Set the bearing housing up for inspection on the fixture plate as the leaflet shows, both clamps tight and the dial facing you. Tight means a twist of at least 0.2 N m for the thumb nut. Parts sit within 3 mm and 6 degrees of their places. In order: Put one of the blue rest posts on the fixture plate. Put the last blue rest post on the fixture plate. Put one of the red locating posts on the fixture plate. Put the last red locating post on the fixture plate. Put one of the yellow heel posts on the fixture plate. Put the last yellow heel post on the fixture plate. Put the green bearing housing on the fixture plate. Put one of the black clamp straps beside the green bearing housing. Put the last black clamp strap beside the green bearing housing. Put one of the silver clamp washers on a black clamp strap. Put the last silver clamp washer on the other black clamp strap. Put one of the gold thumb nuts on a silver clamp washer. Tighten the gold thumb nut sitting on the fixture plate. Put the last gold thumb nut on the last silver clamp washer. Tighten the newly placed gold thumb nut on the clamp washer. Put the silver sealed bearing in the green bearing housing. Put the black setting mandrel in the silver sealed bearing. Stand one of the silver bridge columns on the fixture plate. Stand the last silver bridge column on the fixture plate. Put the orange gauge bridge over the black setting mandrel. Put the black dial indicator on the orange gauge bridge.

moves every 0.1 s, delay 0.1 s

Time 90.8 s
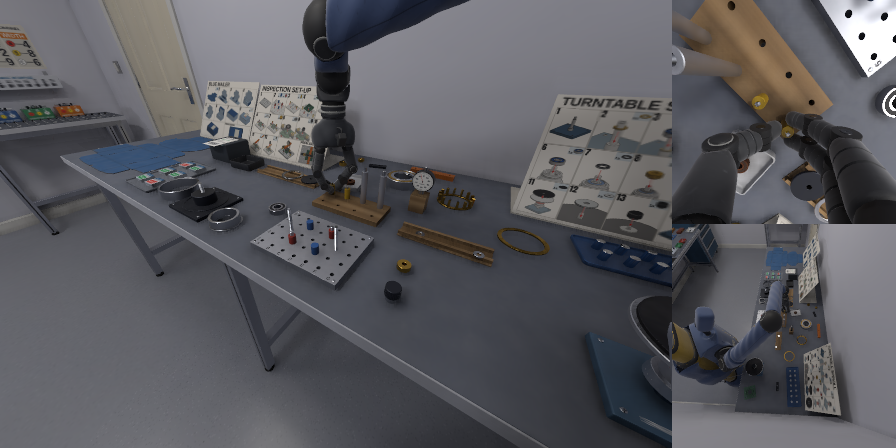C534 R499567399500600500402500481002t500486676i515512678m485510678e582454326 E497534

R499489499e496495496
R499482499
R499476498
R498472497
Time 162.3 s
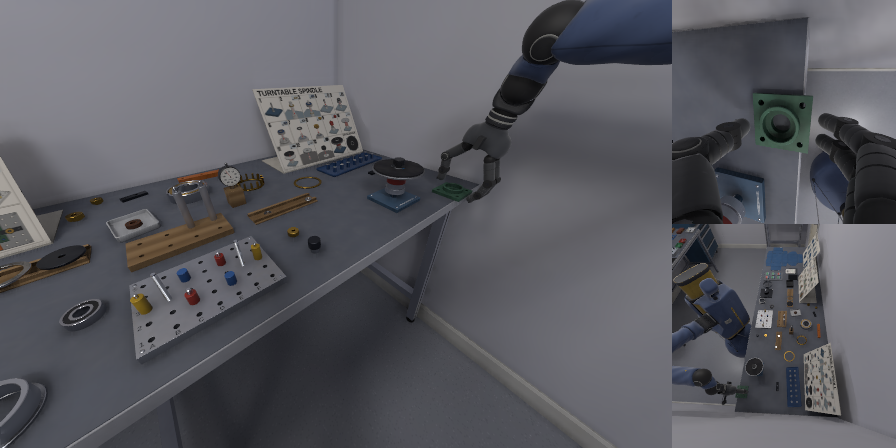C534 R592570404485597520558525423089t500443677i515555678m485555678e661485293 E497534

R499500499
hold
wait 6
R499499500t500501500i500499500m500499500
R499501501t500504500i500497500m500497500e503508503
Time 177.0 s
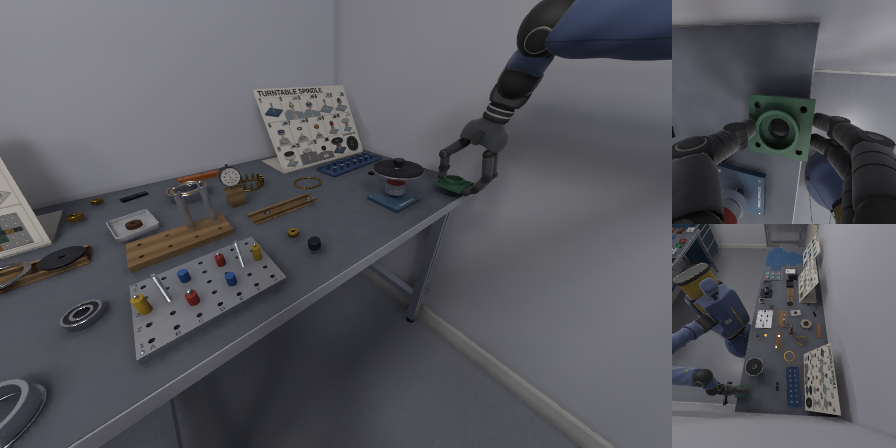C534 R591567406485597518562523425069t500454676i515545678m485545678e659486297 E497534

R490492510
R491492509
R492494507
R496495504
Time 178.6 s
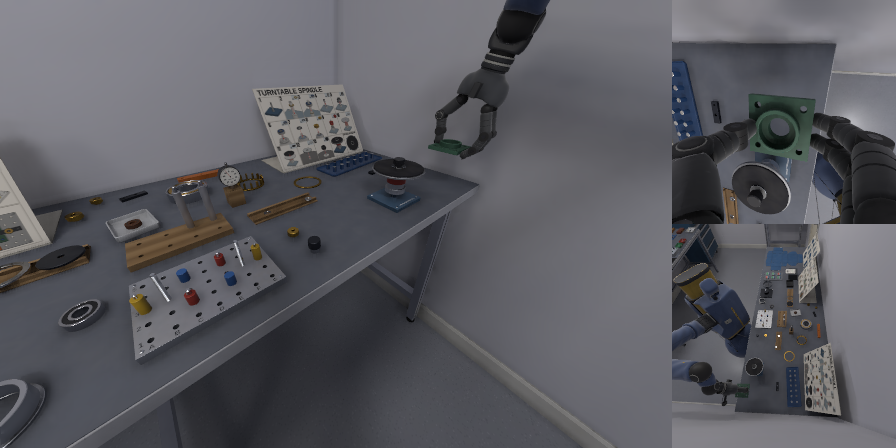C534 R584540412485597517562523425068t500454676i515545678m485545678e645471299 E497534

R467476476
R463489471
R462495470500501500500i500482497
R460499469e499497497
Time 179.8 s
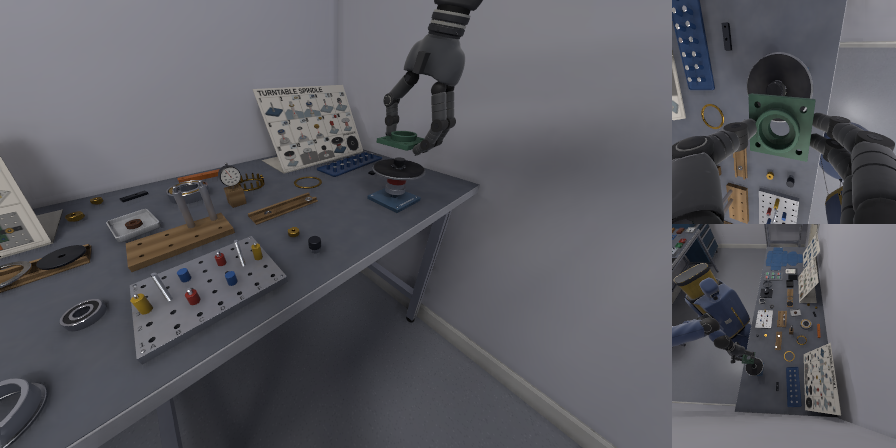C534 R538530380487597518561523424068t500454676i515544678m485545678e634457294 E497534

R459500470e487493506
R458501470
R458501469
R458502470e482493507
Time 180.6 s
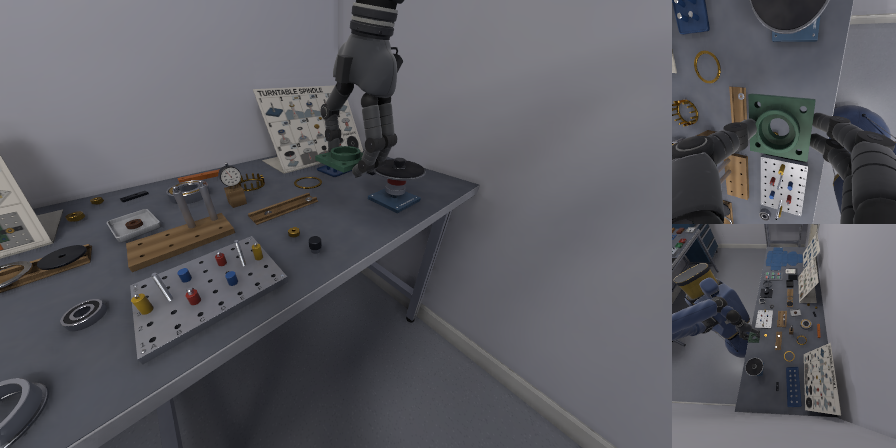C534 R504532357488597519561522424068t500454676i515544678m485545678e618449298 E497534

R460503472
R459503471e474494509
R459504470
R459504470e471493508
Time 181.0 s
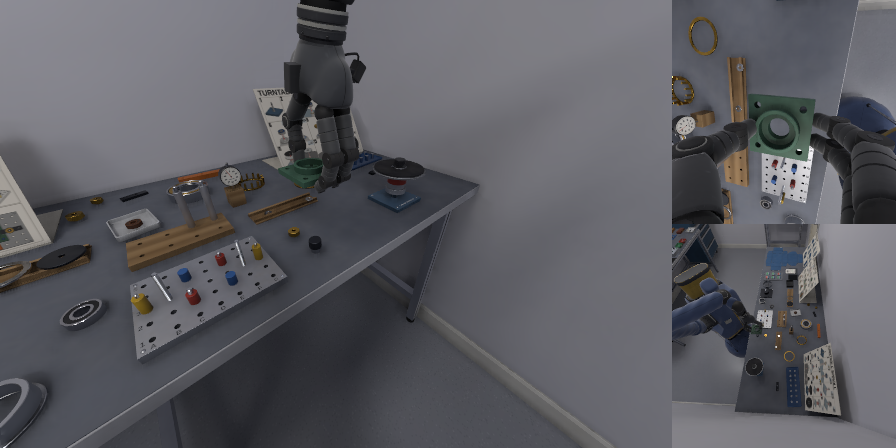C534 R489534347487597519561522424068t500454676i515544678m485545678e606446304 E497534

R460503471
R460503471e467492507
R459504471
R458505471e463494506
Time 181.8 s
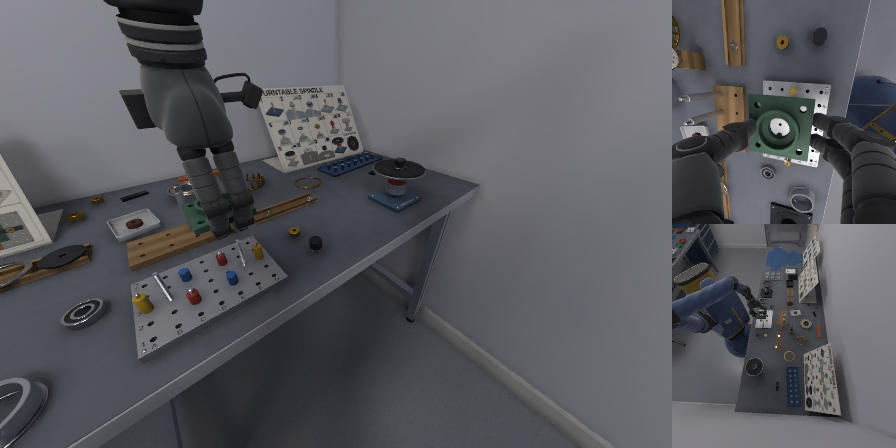C534 R453541322487597519561522424068t500454676i515544678m485545678e575439309 E497534

R482527487
R492529494e486510516
R498527497
R500522499
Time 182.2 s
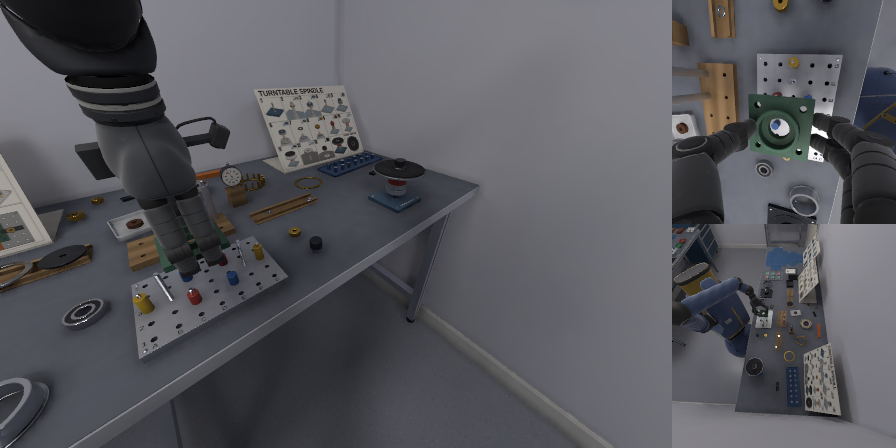C534 R445552316487597518561522424068t500454676i515544678m485545678e564441314 E497534

R501517499
R500511499
R500507499
Re500501500
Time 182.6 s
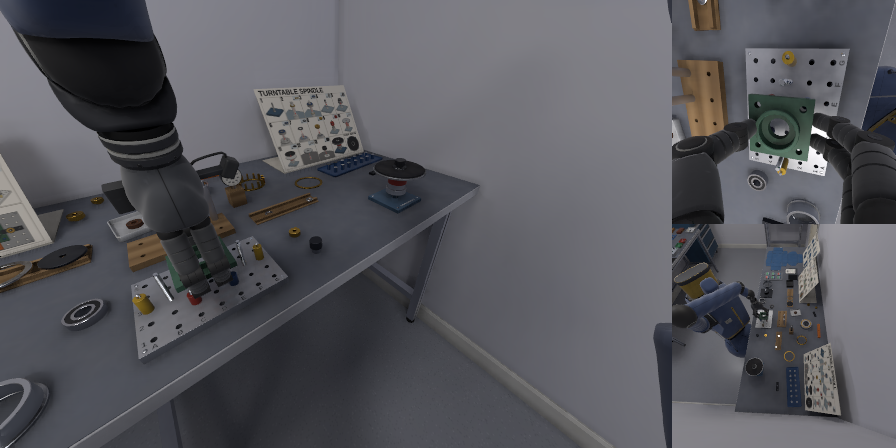C534 R446561316487597518561522424068t500454676i515544678m485545678e561444318 E497534

hold
hold
hold
hold
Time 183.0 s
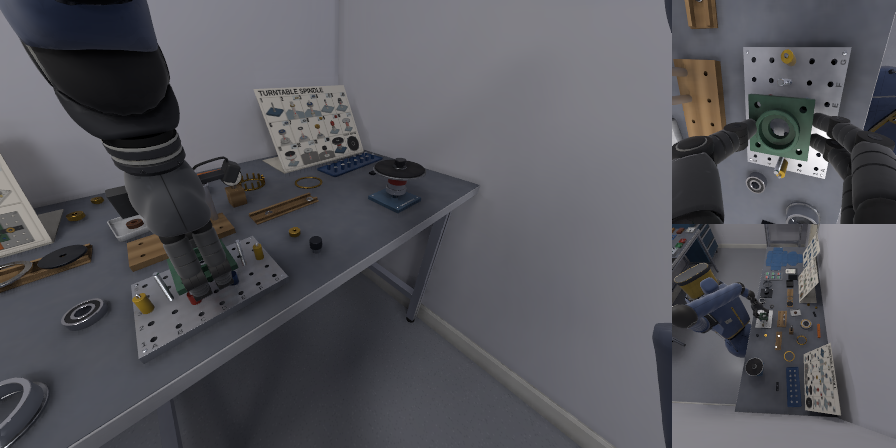C534 R446562316487597518561522424068t500454676i515544678m485545678e561444318 E497534

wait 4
R501499498500501500500
R502500497
hold
hold
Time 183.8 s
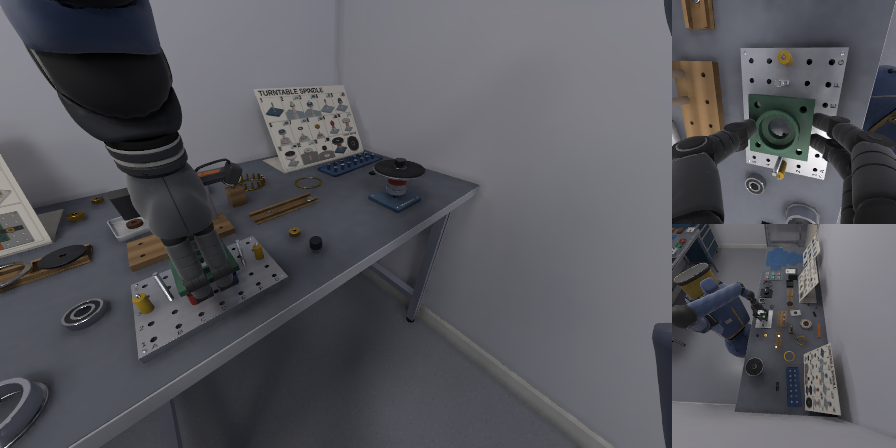C534 R446562316487597518560522424068t500454676i515544678m485545678e561445318 E497534

R499498499
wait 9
R499497499
hold
R499498498
R499499498
R499500499
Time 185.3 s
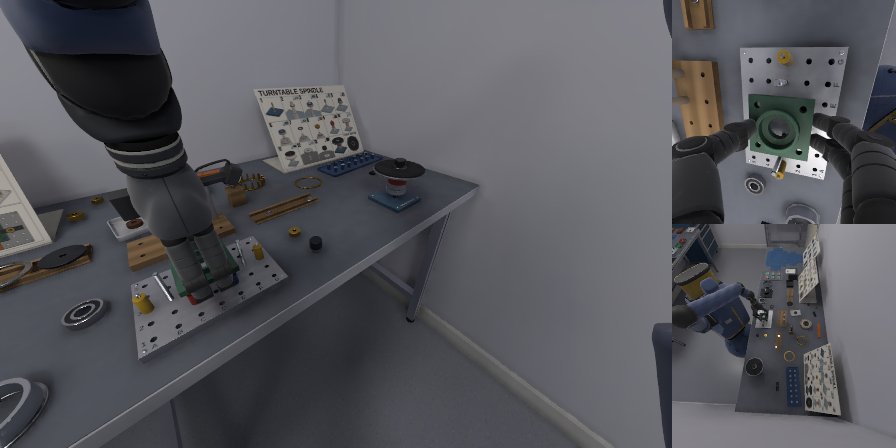C534 R446562315487597518560522424068t500454676i515544678m485545678e561445318 E497534

R499500499
R499500499
R499500499
hold
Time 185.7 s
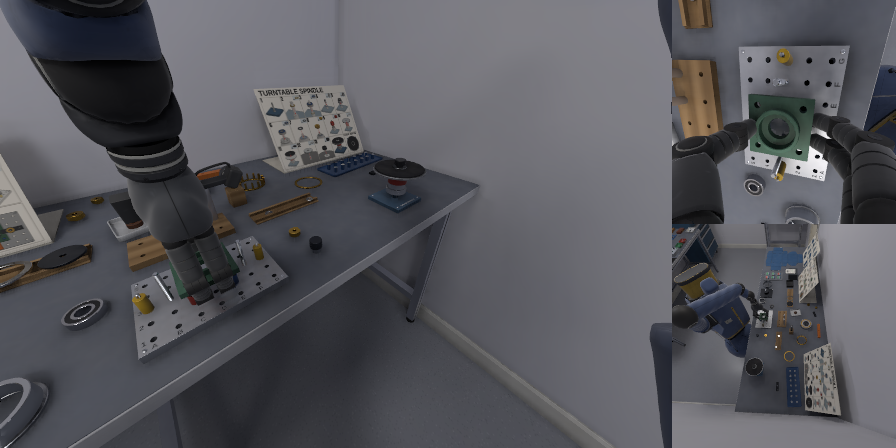C534 R446563315487597518560522424068t500454676i515544678m485545678e561445319 E497534

R500499499
R500499499
hold
R499499499
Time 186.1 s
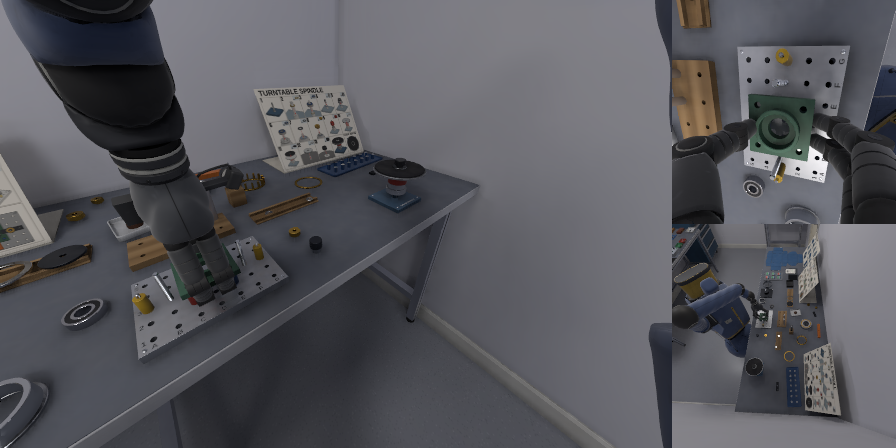C534 R446564315487597518560522424068t500454676i515544678m485545678e561445319 E497534

R499500499
R499500499
R499500499
hold
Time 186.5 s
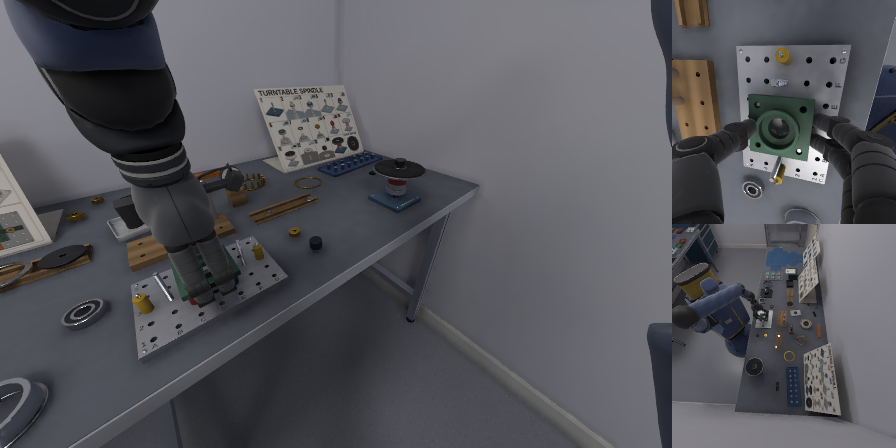C534 R446565315487597518560522424068t500454676i515544678m485545678e561445320 E497534

R499499499
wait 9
R499500499t500516497i500486497m500487498
Rt500505500i500495500m500496500
Rt500499500i500501500m500501500
R500499499500500500500t500498500i500502500m500502500
Rt500497500i500503500m500503500
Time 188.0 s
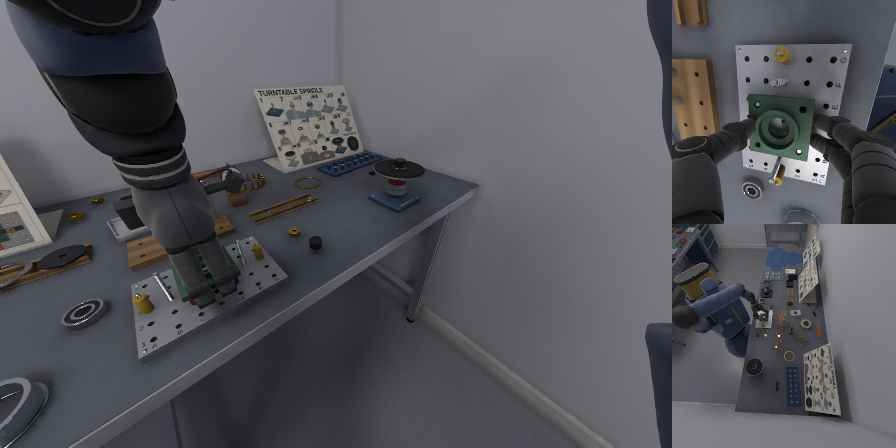C534 R446565316487597518560522424071t500452677i515546678m485546678e560446320 E497534

R499500499t500497500i500504500m500504500
Rt500493500i500507500m500507500
Rt500493500
Rt500494500
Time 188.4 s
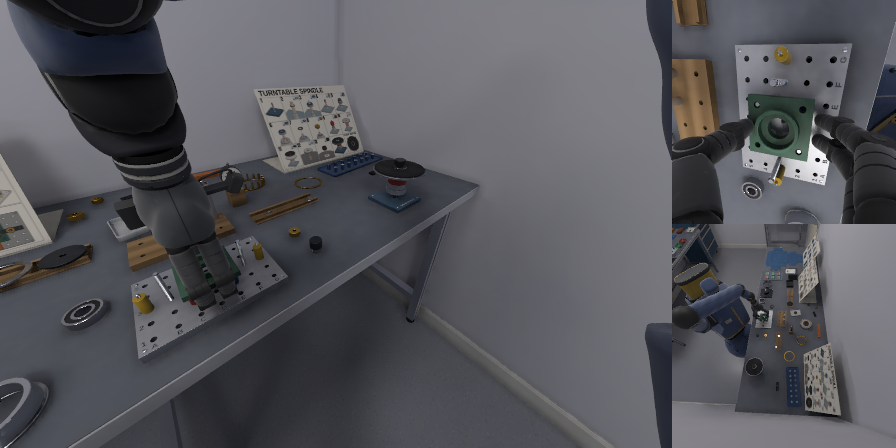C534 R446565315487598518560522423079t500448676i515549678m485550678e560446320 E497534

Rt500499500m500501500
Rt500501500
hold
hold
Rt500501500
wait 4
R500492499
R500484498
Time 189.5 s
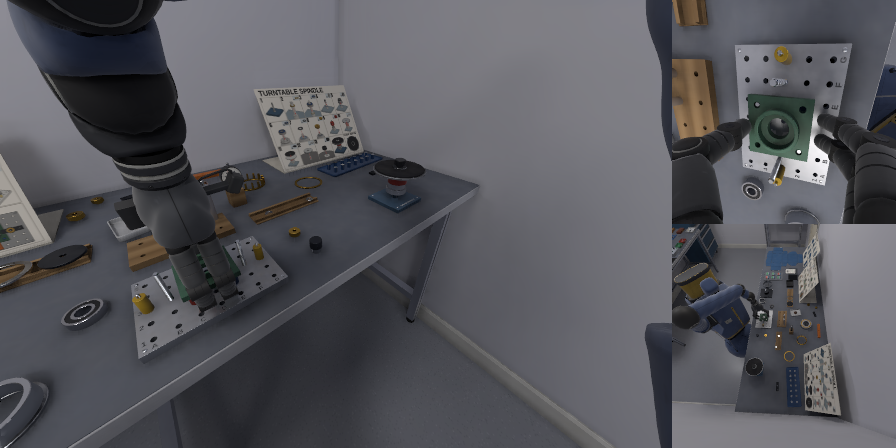C534 R446565315487598518560522423086t500445677i515553678m485553678e560446320 E497534

R500475498e509492488
R500470499
R503463503
R506461509e519490484
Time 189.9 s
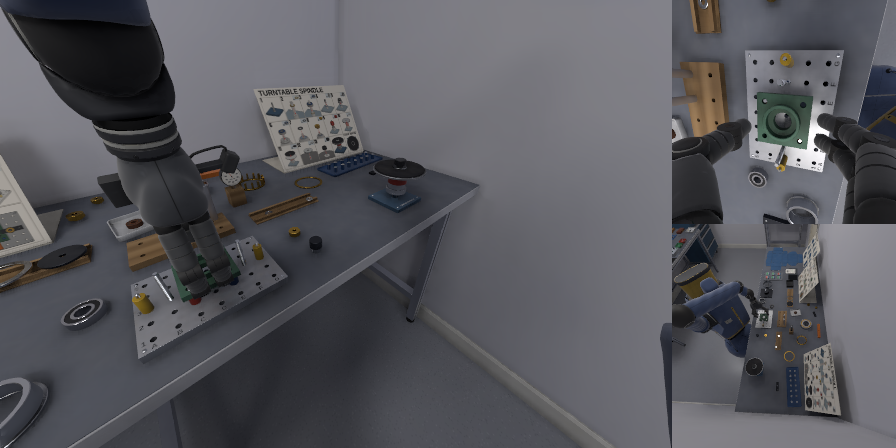C534 R446558315487597518560522423086t500445677i515553678m485553678e564443316 E497534

R512467521499500499500
R517475533498499498500
R521486542497499497500e521504500
R523492545498499497500
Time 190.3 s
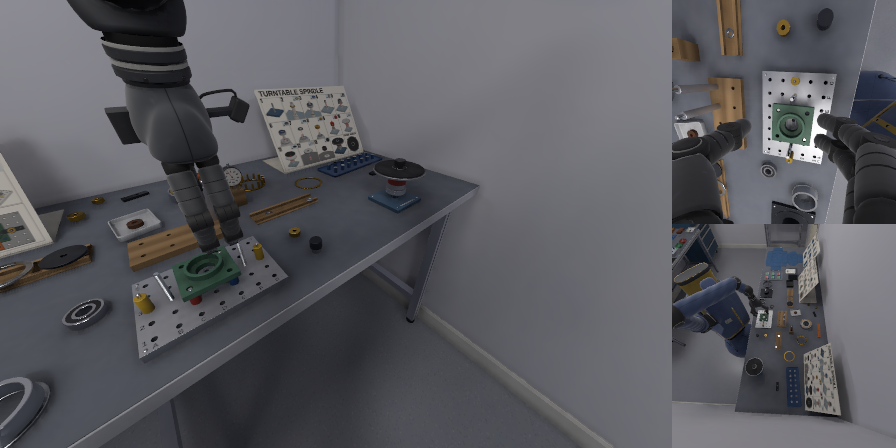C534 R452543324487598516561520424086t500445677i515553678m485553678e573441312 E497534

R524494545498500497500
R525494545498500497500
R525495545498499497500e511503502
R525496545498499497500
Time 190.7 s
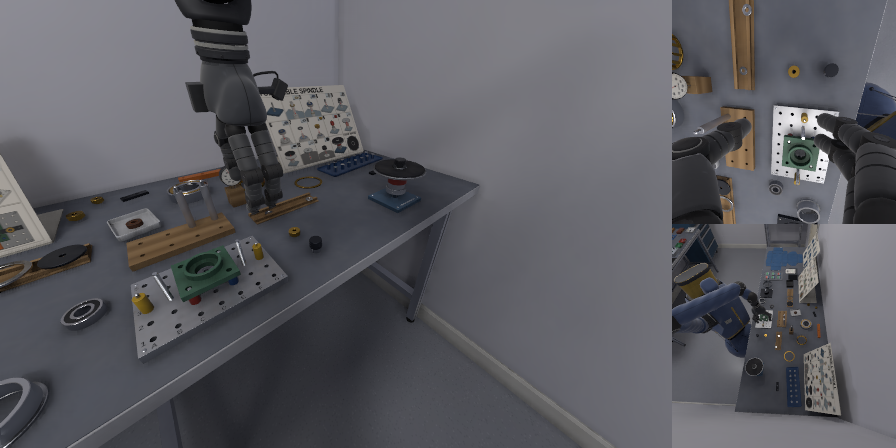C534 R463540343491599511563514423086t500445677i515553678m485553678e580443313 E497534

R525495544498499497500
R525495544498499496500
R525494544498499496500e495499499
R525495543498500496500
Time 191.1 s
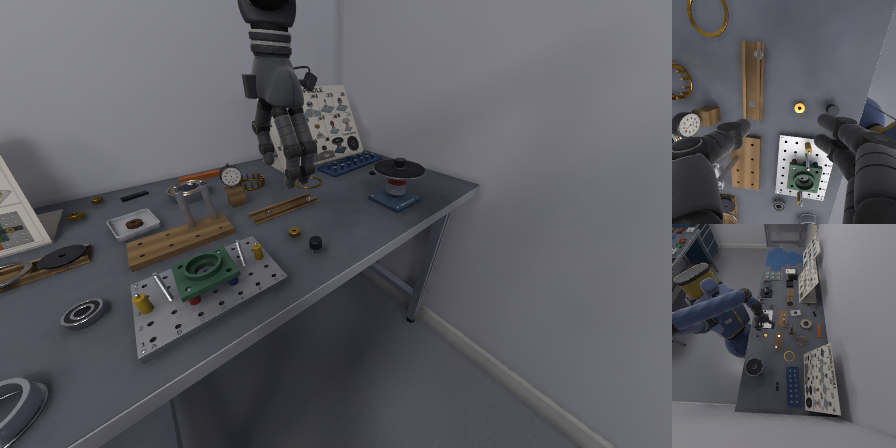C534 R474538362494600506565509424086t500445677i515553678m485553678e583444314 E497534

R525495544498500497500
R526497545498499497500e489499503
R527498544498499497500
R526498543499499497500
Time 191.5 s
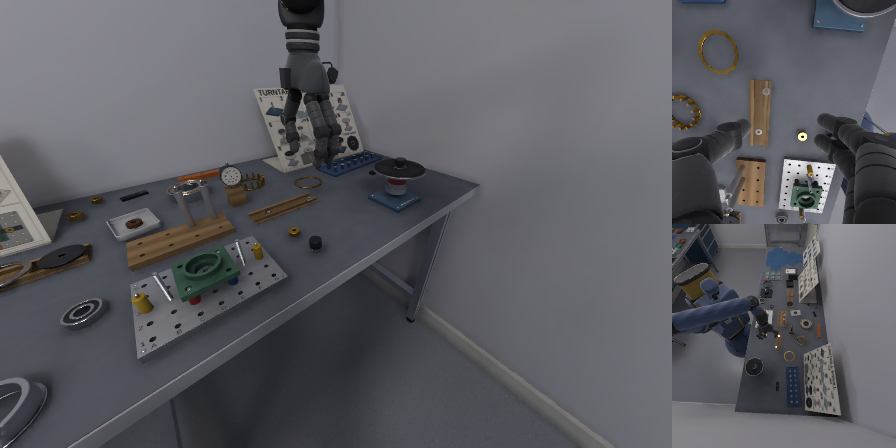C534 R484536378497600502565503424086t500445677i515553678m485553678e580444314 E497534

R526500543
R527501544501500498500
R528501544
R528501543
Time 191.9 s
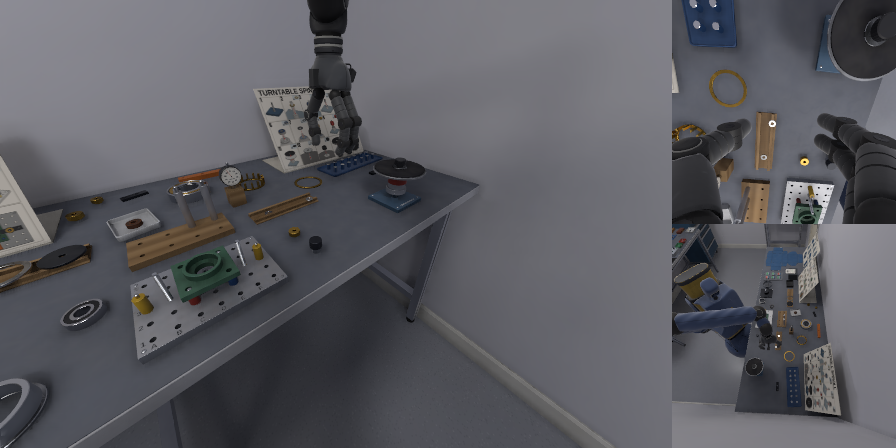C534 R498537399500600499567500425086t500445677i515553678m485553678e576445317 E497534

R528502542e487507511
R527502542
R526500541
R527501540
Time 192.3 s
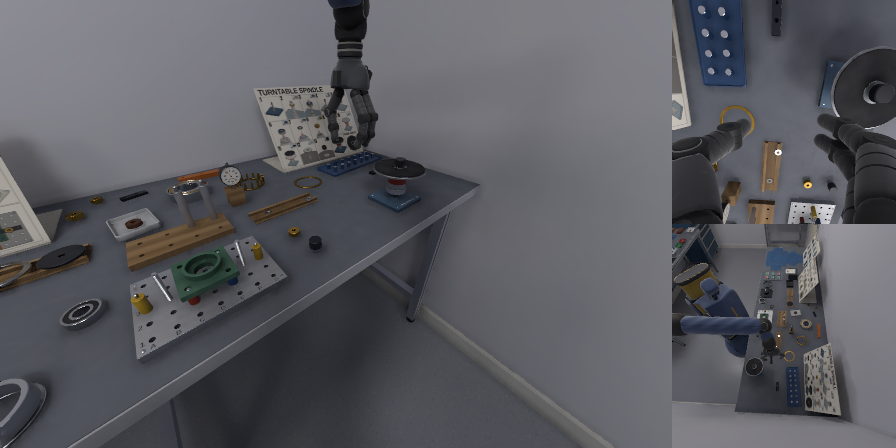C534 R510537417500600499566499425086t500445677i515553678m485553678e571448321 E497534

R528504540
R528508540
R528513535
R527515529
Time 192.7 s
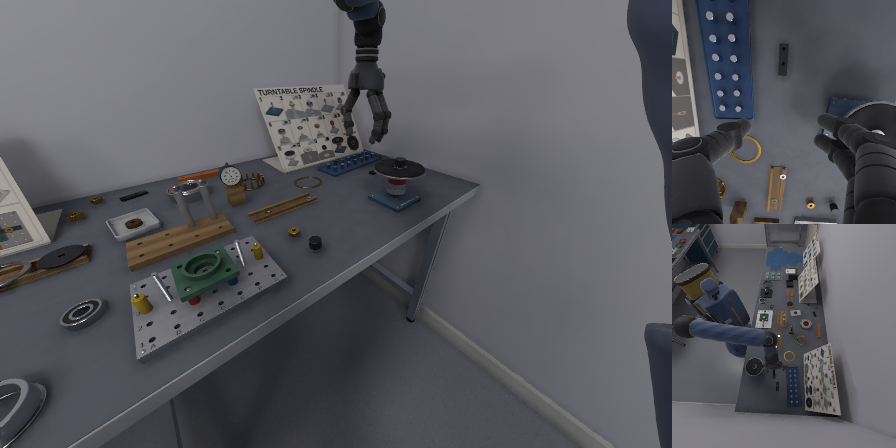C534 R523539434500600499566499425086t500445677i515553678m485553678e565453328 E497534

R524517523
R520517519
R516517515
R514514511e506516515
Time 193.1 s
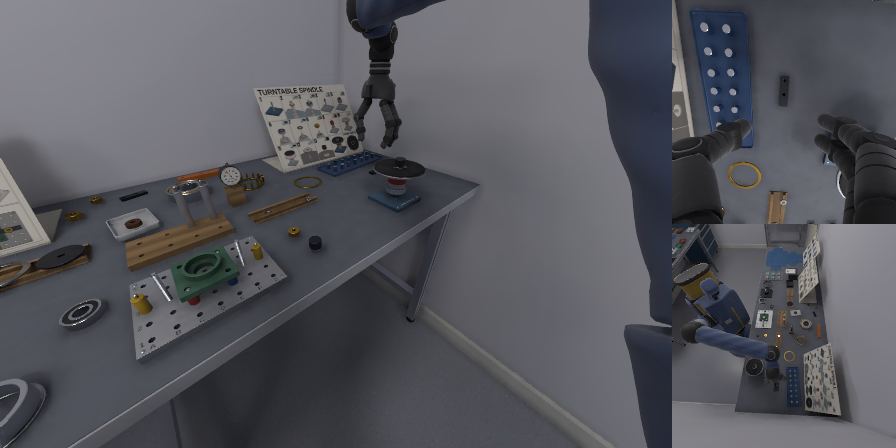C534 R534547445500600499566499425086t500445677i515553678m485553678e565459334 E497534

R511511509
R509507507
R504503503
hold
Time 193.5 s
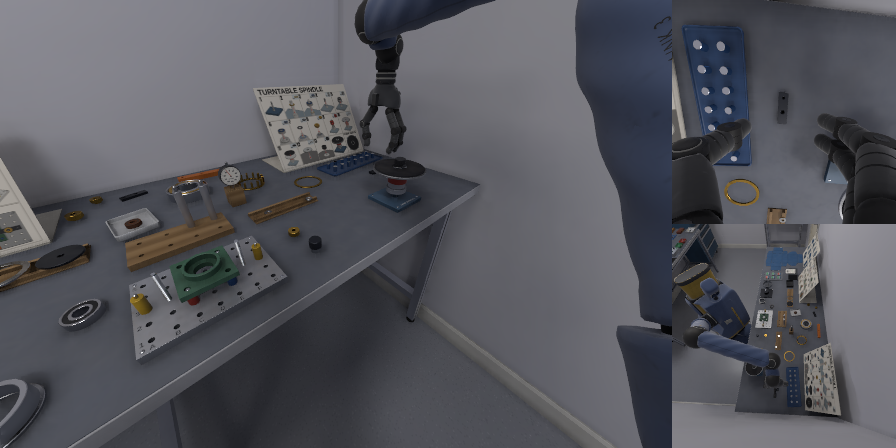C534 R539552450501600500566500425086t500445677i515553678m485553678e568464338 E497534

hold
hold
R499499499
Rt500498501i500502501m500502501
Rt500489503i500511502m500511502
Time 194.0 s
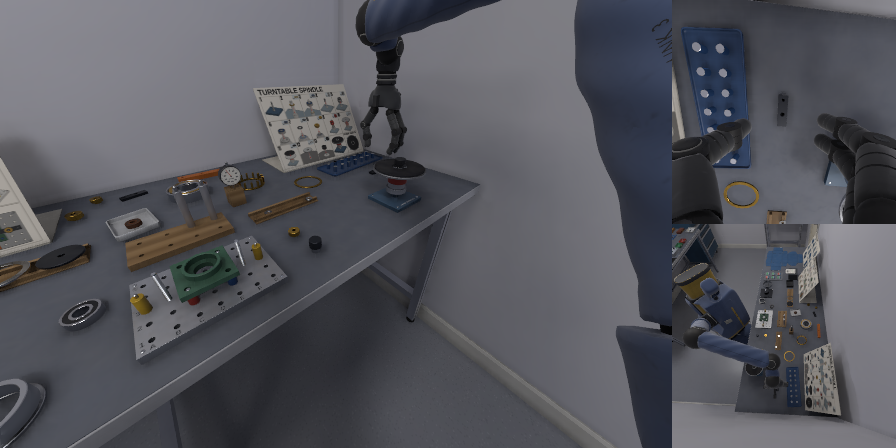C534 R539552450501600500566500425086t500445677i515553678m485553678e568464338 E497534

Rt500479503i500524502m500524502
Rt500471500i500526500m500526500
Rt500477498i500525498m500525498
Rt500487498i500516497
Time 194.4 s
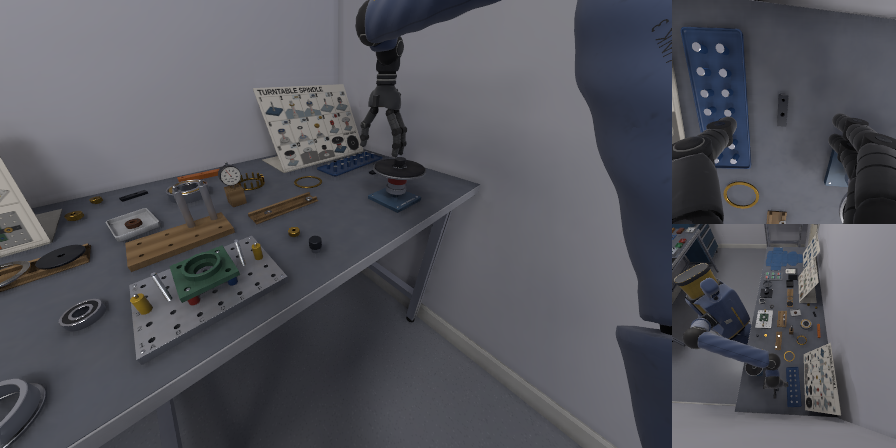C534 R539553450501600500566500425128t500424680i515575681m485575681e568464338 E497534

Rt500492498i500509498m500509498
Rt500494498
Rt500497499i500501500
hold
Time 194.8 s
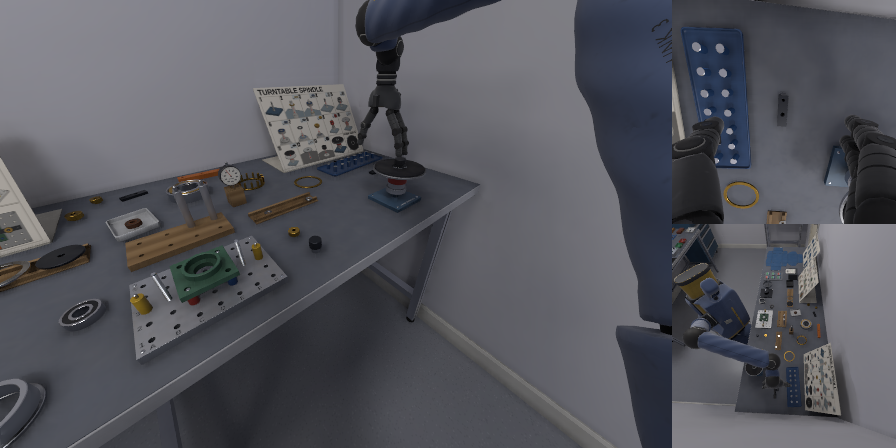C534 R539553450501600500566500425152t500407676i515590678m485590678e568464338 E497534

hold
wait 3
R499503499t500508500i500492500m500492500
R499508499t500513500i500488500m500488500
R499512500t500512500i500489500m500488500
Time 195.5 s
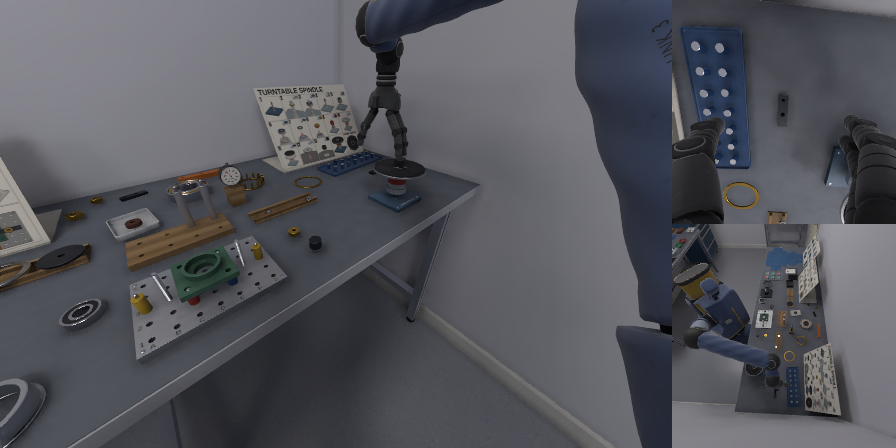C534 R539553450501600500566500425152t500409677i515588678m485588678e568464338 E497534

R500511500t500509500i500489500m500489500
R499511499t500507500i500489500m500488500
R499511499t500506500i500489500m500488500
R499513499t500506500i500489500m500489500
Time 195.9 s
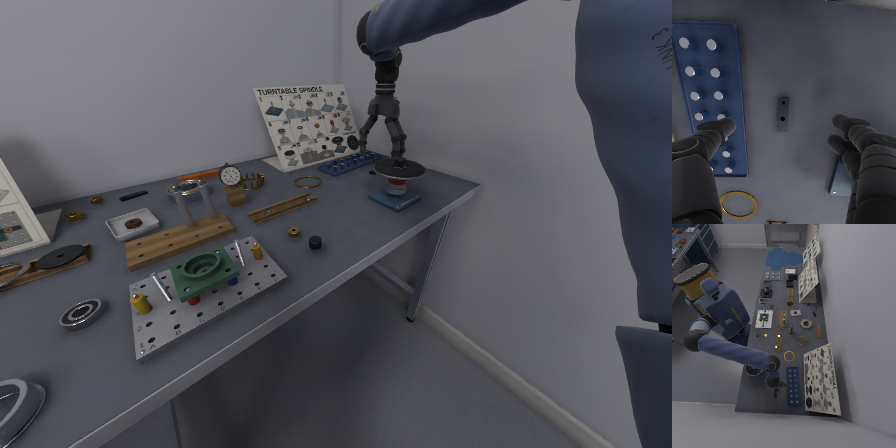C534 R539558450501600500566499425126t500424677i515573678m485572678e571466340 E497534

R499513499t500507500i500489500m500488500
R499512499t500507500i500489500m500488500
R499511499500500501500t500508500i500489500m500488500
R499509499t500509500i500489500m500488499
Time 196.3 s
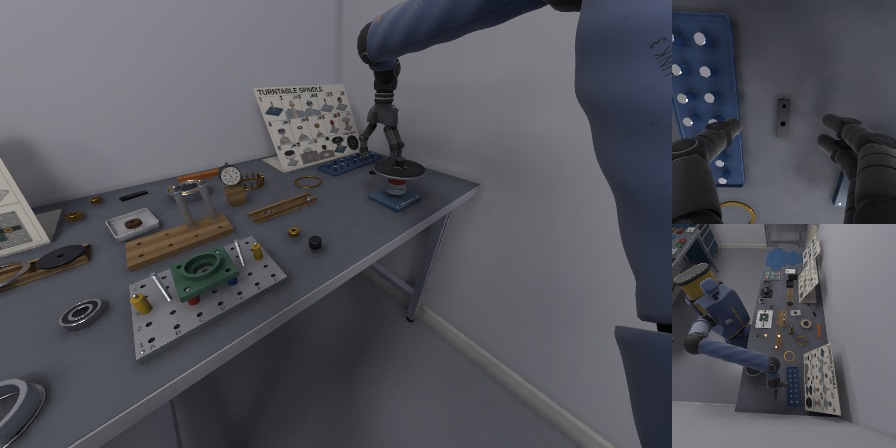C534 R539565450501600500566499425101t500433677i515558678m485556678e574468341 E497534

R500507500500500500500t500509500i500489497m500488494
Rt500509500i500488492m500488488
R499500499t500509499i500488486m500487483
Rt500509500i500488485m500489488
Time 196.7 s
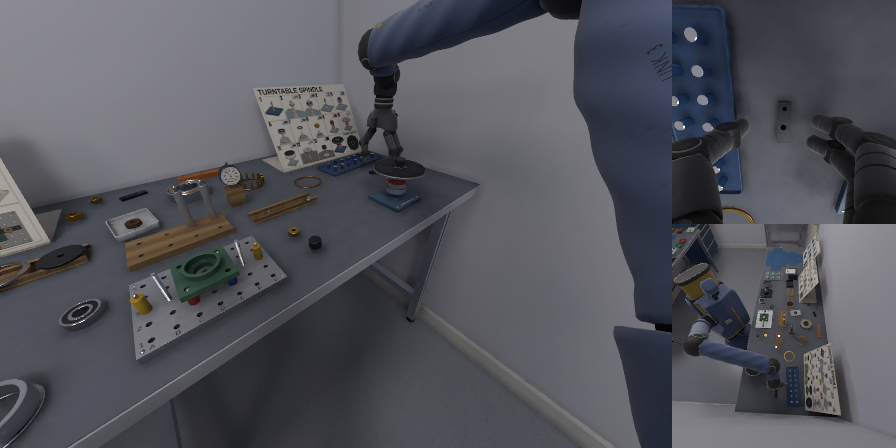C534 R539568451500600500566500425074t500444677i515542673m485539669e575470342 E497534

Rt500511493i500489490m500490494
Rt500512488i500490495m500496498
Rt500512484i500497498m500495499
Rt500512488i500496500
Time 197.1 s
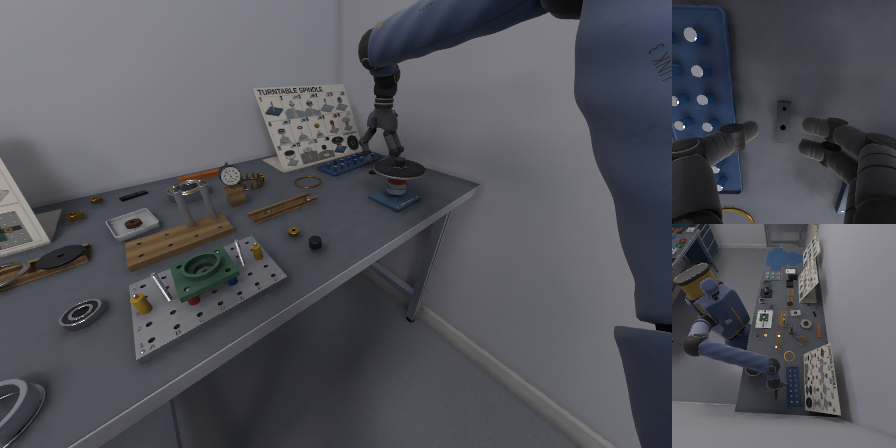C534 R539568451500600500566500425048t500459668i515529660m485529660e575470342 E497534

Rt500509493i500497500m500497500
Rt500507498
Rt500503501i500499500m500500501
Rt500496502i500497499m500497499
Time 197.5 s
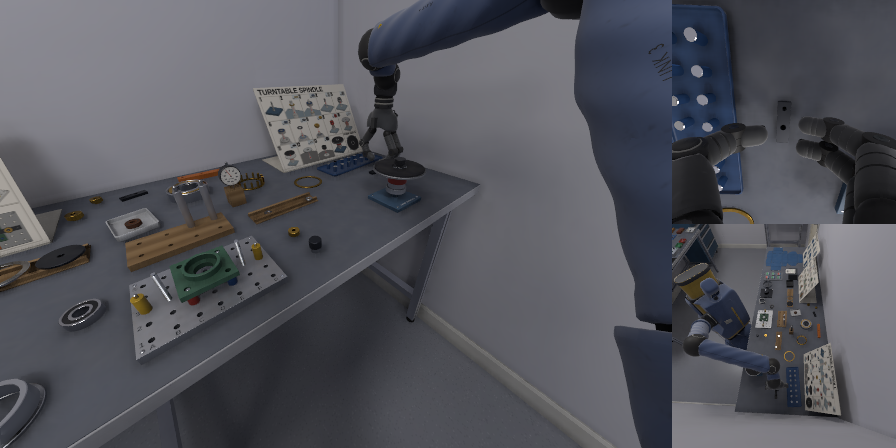C534 R539568451500600500566500425034t500469658i515526660m485526660e575470342 E497534

Rt500503500i500499500m500499500
Ri500501500m500500499
Ri500501500m500501500
hold
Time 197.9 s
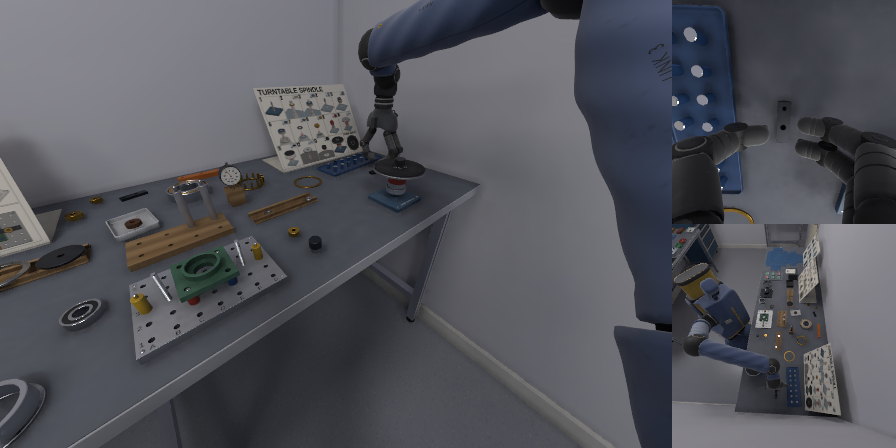C534 R539568451500600500566500425031t500472659i515525660m485525660e575470342 E497534

hold
R499499499
R499502499
R499504498
R500506498
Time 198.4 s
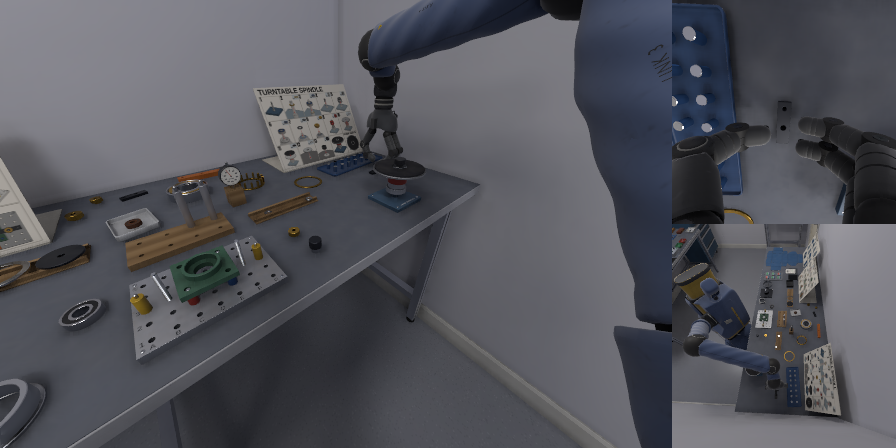C534 R539569451500600500566500425030t500473659i515526660m485525660e576470342 E497534

R499506498
R499506499
R500506499
R500506499e506510507
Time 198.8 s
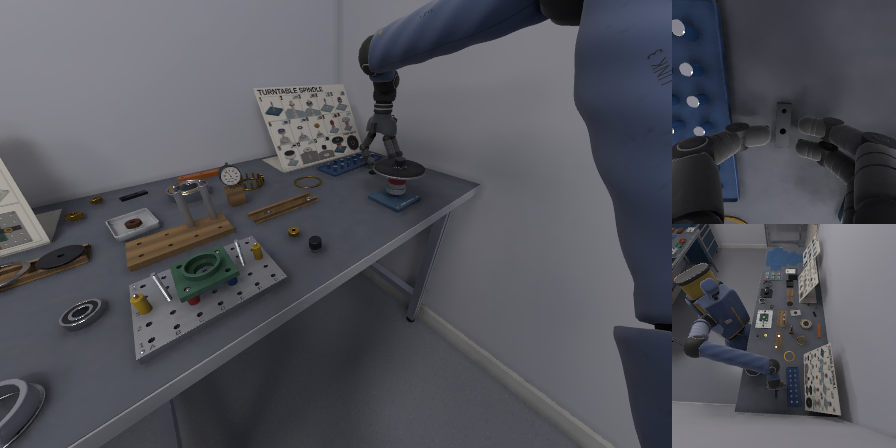C534 R539572450500600500566500425030t500473659i515526660m485525660e577472343 E497534

R500506498
R500505498e507512508
R499504498
R499502499
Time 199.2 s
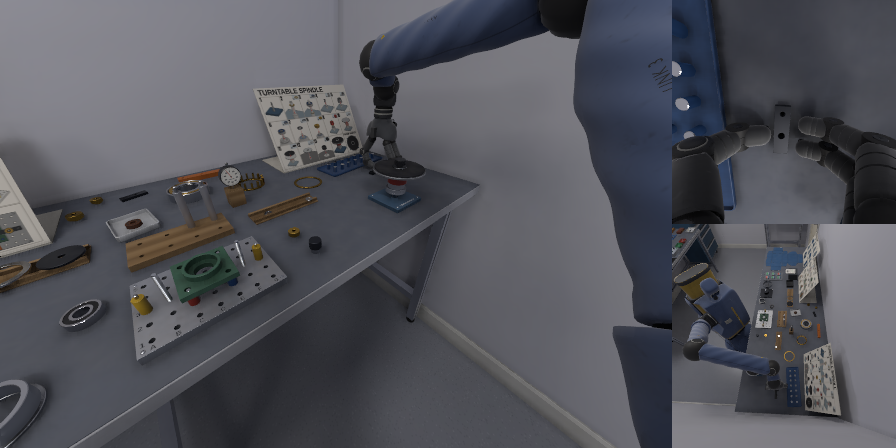C534 R540576450500600500566500425030t500473659i515526660m485525660e580475345 E497534

hold
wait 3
R499499499
R499500499
R499500499
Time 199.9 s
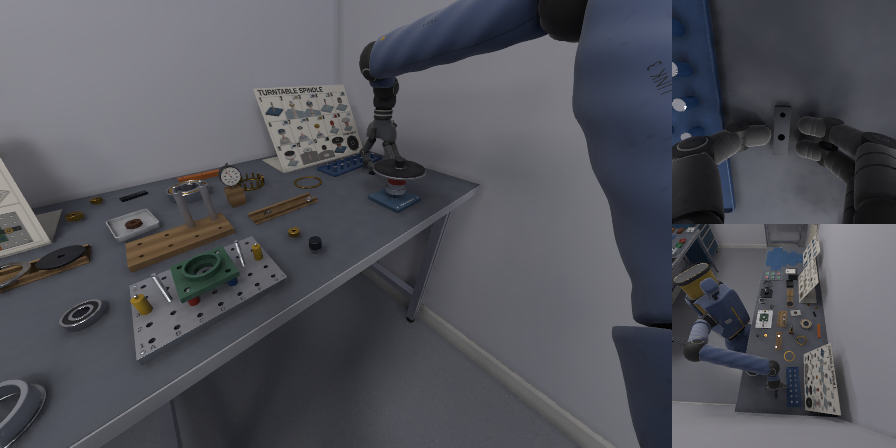C534 R539576450500600500566500425030t500473659i515526660m485525660e581476345 E497534

R499500499
hold
R499500499
hold
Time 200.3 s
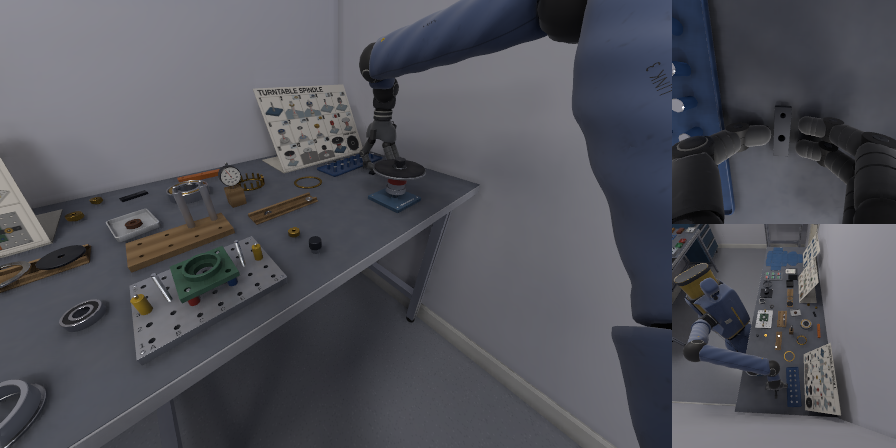C534 R539577450500600500566500425030t500473659i515526660m485525660e581476345 E497534

hold
R500499499
R499500499
R499500498
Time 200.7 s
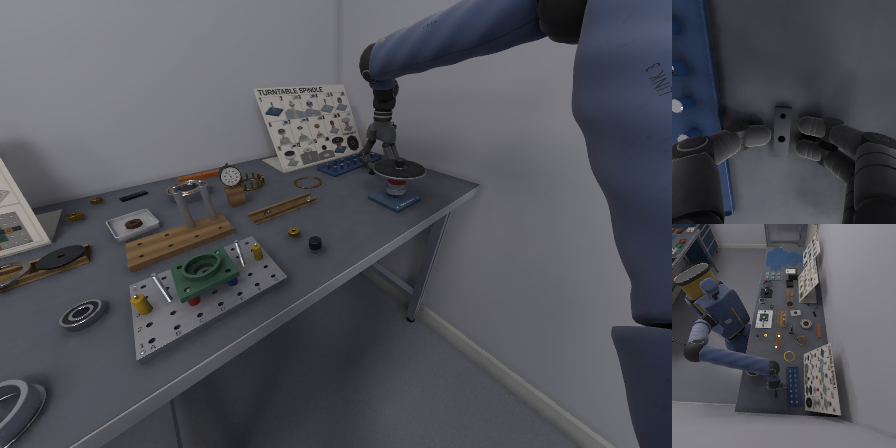C534 R540577450500600500566500425030t500473659i515526660m485525660e581476346 E497534

R499500498
hold
R499500499t500499500
hold
R499498499
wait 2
R500499499
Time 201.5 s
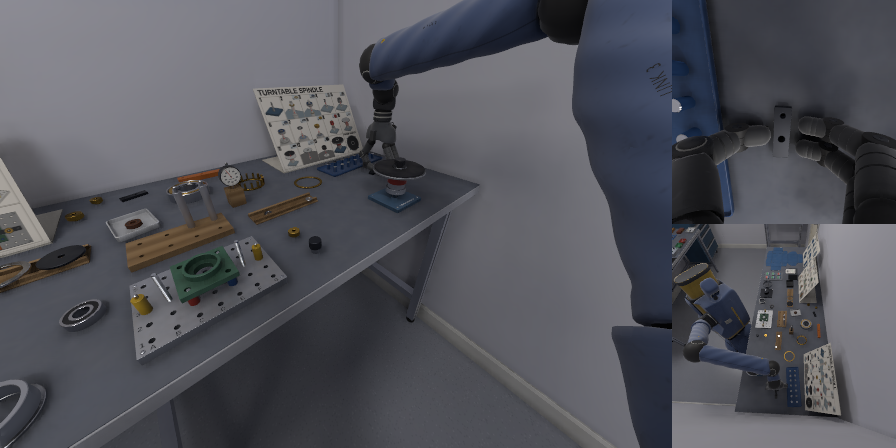C534 R539578450500600500566500425030t500473658i515525660m485525660e581476346 E497534

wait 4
Rt500501500
hold
hold
hold
Rt500505500i500495500m500496500
hold
R499499499m500496500
Rt500498500i500495500m500496500
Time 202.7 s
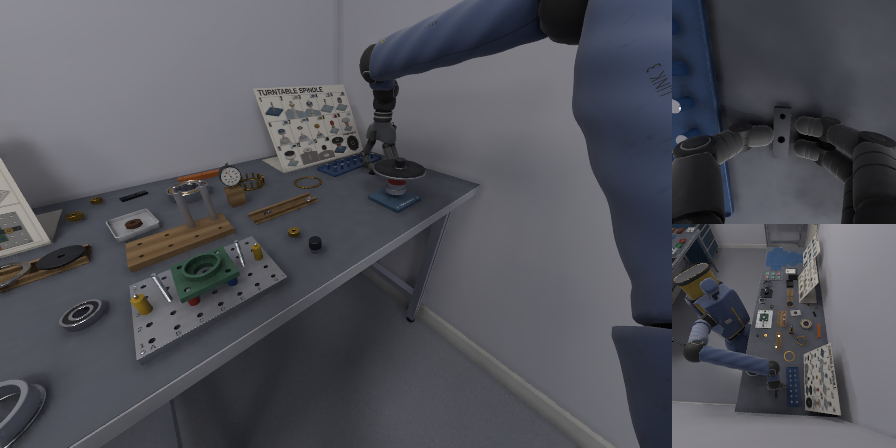C534 R539578450500600500566500425023t500477658i515522660m485522660e581476346 E497534

R499500499m500496500
Ri500495500m500496500
Ri500496501m500496501
Ri500496501m500496501
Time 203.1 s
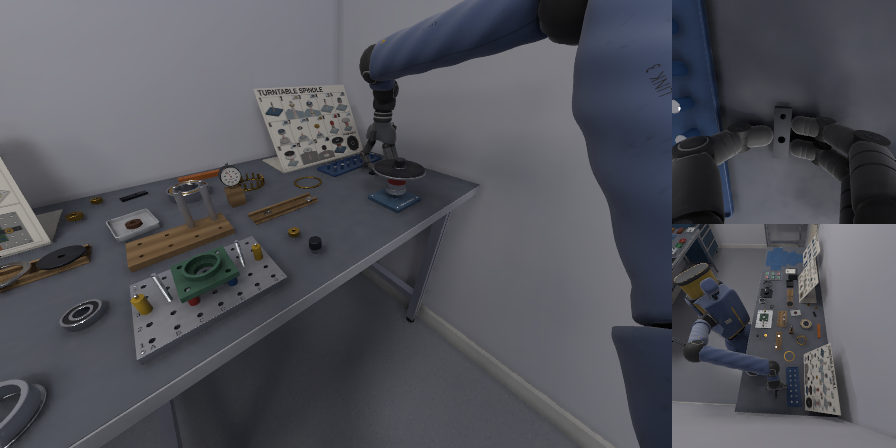C534 R539578450500600500566500425020t500475658i515517660m485518659e581476346 E497534

Ri500501501m500496501
Ri500502500m500495500
Rt500503500i500499500m500499500
Rt500504499i500497499m500499499
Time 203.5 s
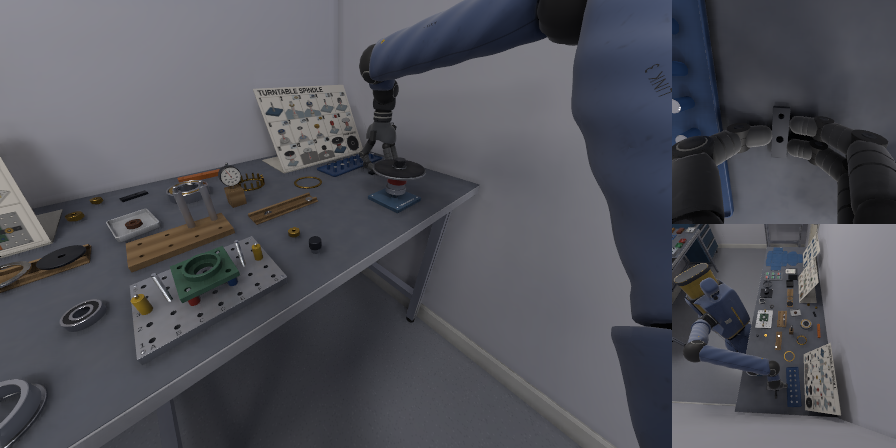C534 R539578450500600500566500425018t500475658i515516660m485514660e581476346 E497534

Rt500505499i500496499m500499499
Rm500498499
Rt500505499i500496499m500497499
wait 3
R500497499
R500495499
